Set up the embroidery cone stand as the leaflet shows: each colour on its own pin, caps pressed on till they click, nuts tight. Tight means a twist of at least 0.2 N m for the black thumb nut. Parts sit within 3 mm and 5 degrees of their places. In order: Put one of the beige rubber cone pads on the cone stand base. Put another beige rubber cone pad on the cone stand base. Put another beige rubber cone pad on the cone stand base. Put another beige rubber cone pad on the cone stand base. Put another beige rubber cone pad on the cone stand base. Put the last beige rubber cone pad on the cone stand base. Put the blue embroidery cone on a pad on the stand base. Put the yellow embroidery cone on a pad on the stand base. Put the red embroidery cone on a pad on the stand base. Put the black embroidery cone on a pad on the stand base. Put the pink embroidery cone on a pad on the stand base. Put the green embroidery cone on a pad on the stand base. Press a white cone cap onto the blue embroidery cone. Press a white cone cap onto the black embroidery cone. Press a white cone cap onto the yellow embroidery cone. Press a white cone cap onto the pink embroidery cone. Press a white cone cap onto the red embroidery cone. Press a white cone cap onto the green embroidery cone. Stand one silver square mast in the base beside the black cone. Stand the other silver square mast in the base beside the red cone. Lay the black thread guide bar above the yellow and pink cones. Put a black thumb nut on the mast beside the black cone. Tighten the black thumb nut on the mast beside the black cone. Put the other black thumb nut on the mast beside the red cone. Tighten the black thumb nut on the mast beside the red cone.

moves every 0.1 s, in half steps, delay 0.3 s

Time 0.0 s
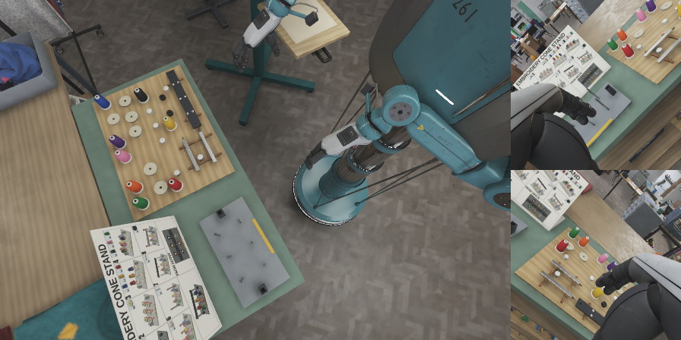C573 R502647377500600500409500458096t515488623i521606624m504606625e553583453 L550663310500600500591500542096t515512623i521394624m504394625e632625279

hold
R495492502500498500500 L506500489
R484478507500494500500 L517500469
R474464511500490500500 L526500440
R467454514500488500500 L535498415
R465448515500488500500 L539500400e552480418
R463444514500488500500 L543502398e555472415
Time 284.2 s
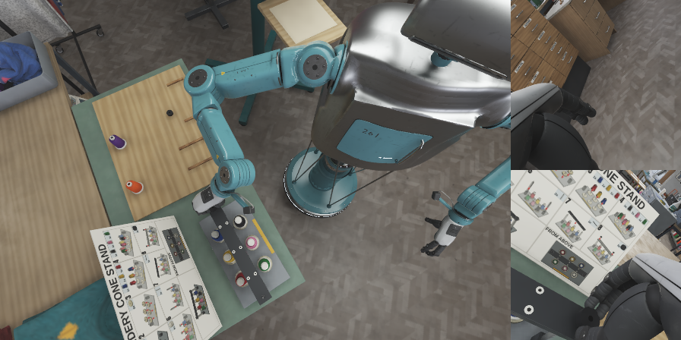C573 R466689276500600500403500476019t514529624i521564625m504563625e464647354 L657741260500600500527500596096t515512623i521394624m504394625e716670329

R498502501500550500500e498434455
R498502501500538500500e502458469
hold
hold
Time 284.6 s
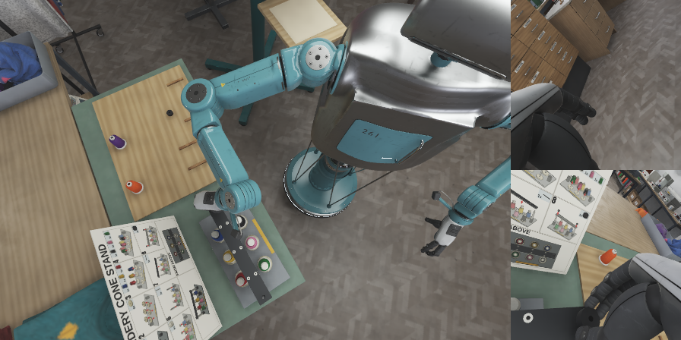C573 R466690276500600500403500523019t514529624i521564625m504563625e465643339 L657741260500600500527500596096t515512623i521394624m504394625e716670329

Rt503514497i500491498
R502500499500496500500t501507498i500496499m500497499
R502500499500490500500t499500500i499500500m500501500
R502502499500478500500t499499500i499501500
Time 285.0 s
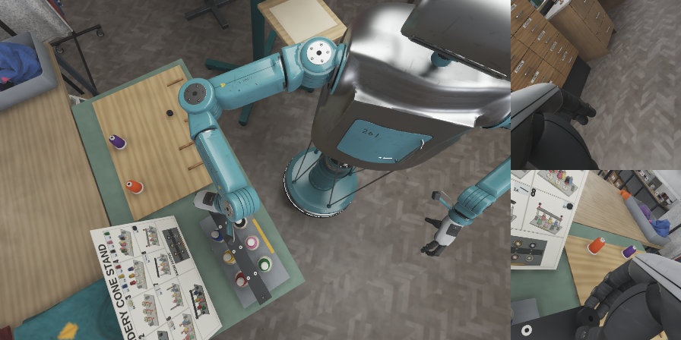C573 R466689276500600500406500534019t514529624i521564625m504563625e465638336 L657741260500600500527500596096t515512623i521394624m504394625e716670329

R500502500500464500500t500498500i500502500m500502500
R498502501500434500500t500498500i500502500m500502500
R498500501500404500500t500498500i500502500m500503500
R500500500500390500500
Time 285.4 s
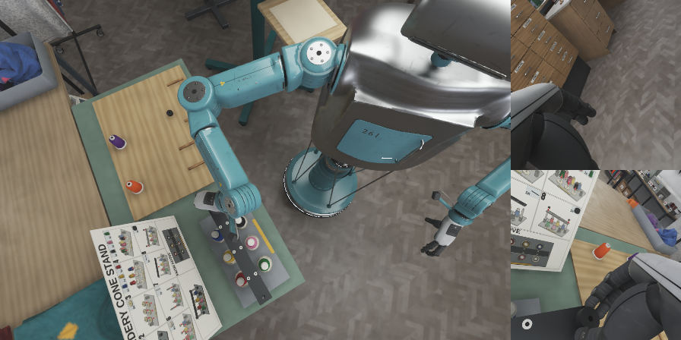C573 R466690276500600500403500524023t514528624i521566625m504564625e465637337 L657741260500600500527500596096t515512623i521394624m504394625e716670329

R500498500500386500500m500503500
R500498500499386498500t501499500
R499498503499388498500t501499500i500501500
R498498501499398498500m500501500
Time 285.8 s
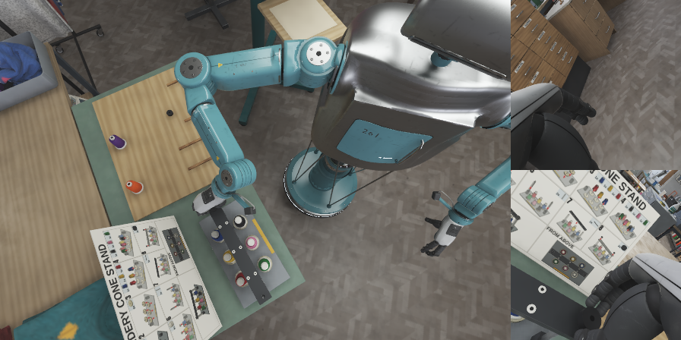C573 R466690276500600501410500457027t514526624i521568625m504567625e462634352 L657741260500600500527500596096t515512623i521394624m504394625e716670329

R497498499499408498500
R497498499497416499500
R497498499497418499500
R497498499499420498500
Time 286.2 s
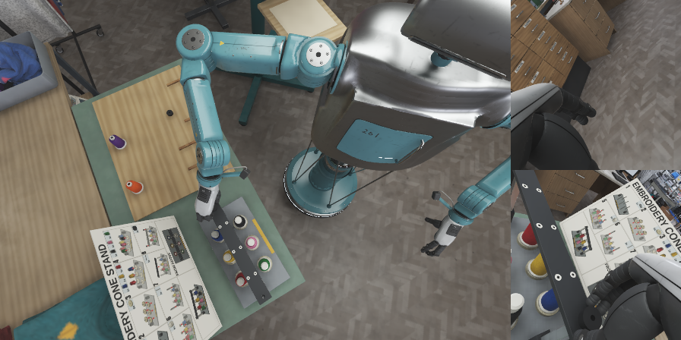C573 R467690277500600502466502406029t515525624i521569625m504569625e463630369 L657741260500600500527500596096t515512623i521394624m504394625e716670329

R497500499500416500500
R499500498500410500500
R499498498499404498500e492512438
R501498497499396498500
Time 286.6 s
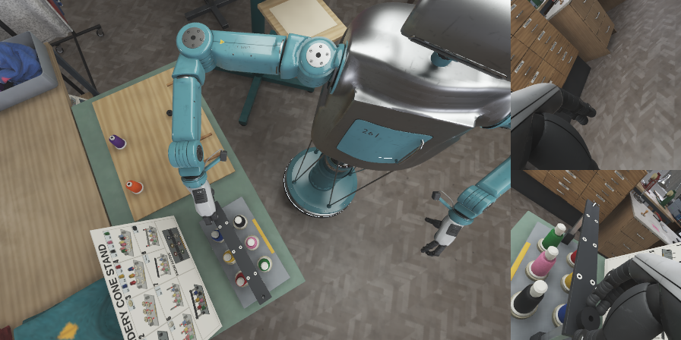C573 R466690277500600501524501403029t515525624i521569625m504569625e463629370 L657741260500600500527500596096t515512623i521394624m504394625e716670329

R501498497500390500500
R502502499500388500500
R502500499500386500500
R500500500501386502500
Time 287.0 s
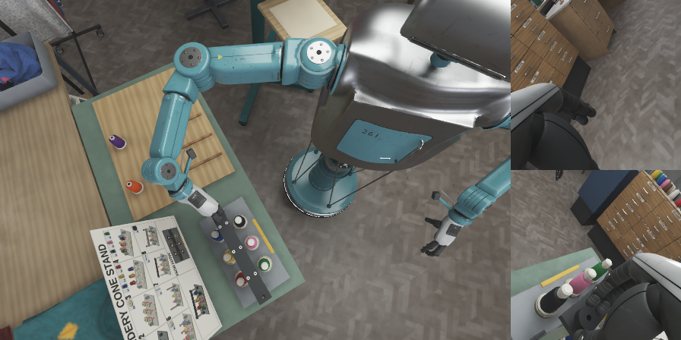C573 R466689276500600500582500443029t515525624i521569625m504569625e462632357 L657741260500600500527500596096t515512623i521394624m504394625e716670329

R500500500503386503500
R500502500503386503500e534494409
R502500499502386504500e529482433
R500500500501386502500e523466448
